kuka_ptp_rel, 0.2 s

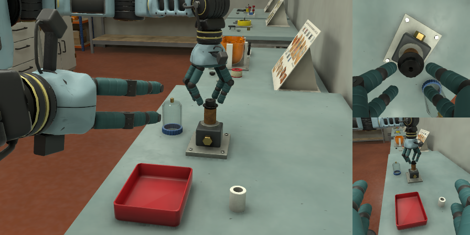R joints 57 35 -28 61 121 -92 18, 572 -168 264, -2 97 -24, 100 2 -1, 112, tips 19 -66 131, 19 66 131, -19 66 131, -19 -66 131. L joints 84 46 -81 75 -95 93 -112, 564 291 128, 0 0 -100, -78 -63 0, 37, tips 18 26 131, 19 -27 131, -19 -26 131, -19 26 131. Torso joints 722. Base. Camera 834 -560 410, -36 86 -35, 92 38 0

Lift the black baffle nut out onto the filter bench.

L: PTP_REL {A1 0.28, A2 -1.43, A3 -0.26, A4 -2.86, A5 0.01, A6 -0.08, A7 -23.22}
L: GRIP(37.0)
